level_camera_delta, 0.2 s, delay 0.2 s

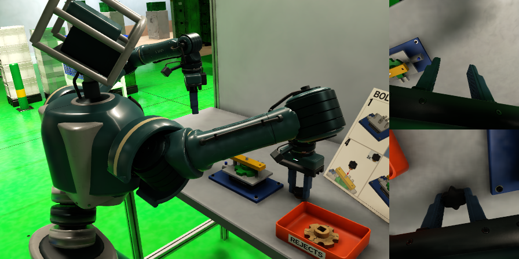R 260 535 825, 0 100 0, -64 0 77, 34. L -24 353 1075, 0 100 0, -10 0 99, 47. Base. Camera 555, -2 37 93, 100 6 0

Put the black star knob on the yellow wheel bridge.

R500498500500499500466 B500500500
